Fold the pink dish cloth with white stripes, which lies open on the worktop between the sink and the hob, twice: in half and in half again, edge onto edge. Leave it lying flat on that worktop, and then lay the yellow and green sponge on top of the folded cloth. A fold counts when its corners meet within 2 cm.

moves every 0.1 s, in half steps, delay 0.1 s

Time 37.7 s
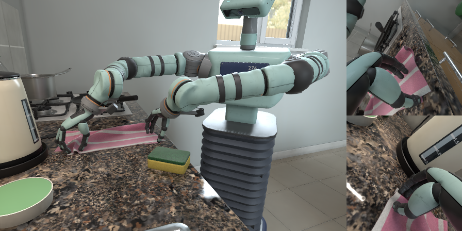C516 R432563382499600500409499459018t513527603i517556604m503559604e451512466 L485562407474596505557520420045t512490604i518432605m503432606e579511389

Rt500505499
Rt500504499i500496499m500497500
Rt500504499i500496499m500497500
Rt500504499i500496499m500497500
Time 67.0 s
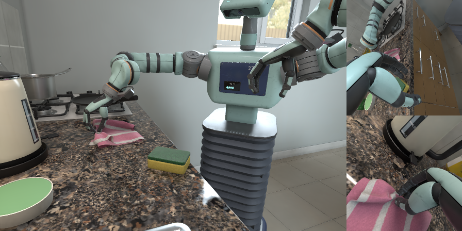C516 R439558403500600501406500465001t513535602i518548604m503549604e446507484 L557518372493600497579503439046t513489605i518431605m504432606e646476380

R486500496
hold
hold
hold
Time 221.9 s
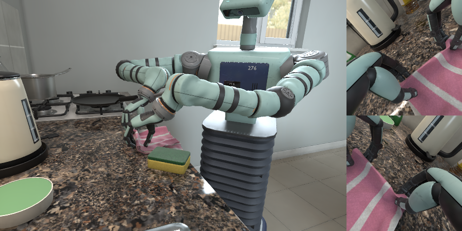C516 R468560410505598481412495452000t513535603i518548605m503547605e445516492 L477560385488597520598508519022t513478605i518443606m504444605e576530397

L495480497t500501500i500499500m500499500
L496462495e492462494
L503444495501498502500m500499500e501456483
L530436501498500513500t500501500
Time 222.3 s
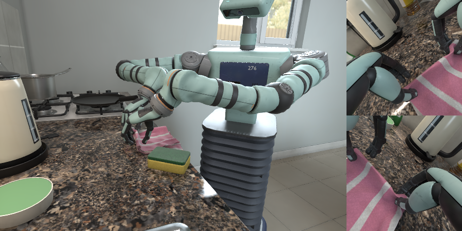C516 R468560410505598481412495452000t513535603i518548605m503547605e445516492 L476556384488597520598508519023t513478604i518443605m504443605e574525397

L564438508493504530500t500501500i500499500m500499500
L591456514490506541500
L604472520490508547500t500501500i500499500m500499500e616612483
L606484526491508549500t500501500i500499500m500499500e606634522
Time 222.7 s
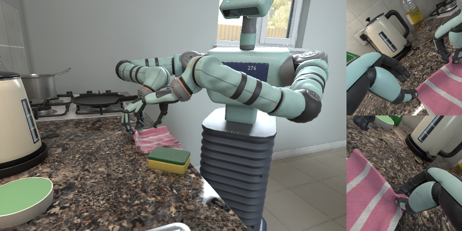C516 R468560410505598481412495452000t513535603i518548605m503547605e445516492 L486544385470594515595528517025t513479604i518442605m504442605e591533386

L604492527491508549500t500502500i500499500m500499500e595640557
L599512531489508550500m500499500e592632581
R501496502 L591536533489508550500i500499500m500499500
L573560537489508550500m500499500
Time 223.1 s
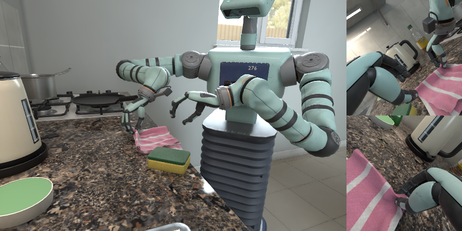C516 R468560410505598481412495452000t513535603i518548605m503547605e445516492 L505541390441580511581558509027t512480604i518441605m504441605e614562397

L549576539489508550500t500501500i500499500m500499500
L513574527492506545500i500499500m500499500
L483562512493502536500t500501500i500499500m500499500
L475542506497500522500i500499500m500499500
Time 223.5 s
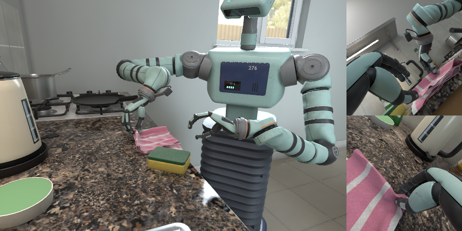C516 R469559410505598481412495452000t513535603i518548605m503547605e445516492 L517556399414551510551586498030t512482604i518440606m504440605e630577416

L480524504499500509500e478508518
L491510505e491500499
Le497498497
L504498501
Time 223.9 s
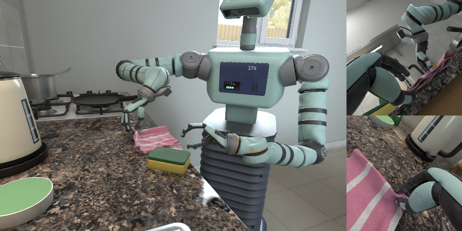C516 R468560410505598481412495452000t513535603i518548605m503547605e445516492 L512562399410542509542591496031t512482604i518439606m504439605e626580421

hold
L501496502
L491492505e494494487
L480488511e489490478
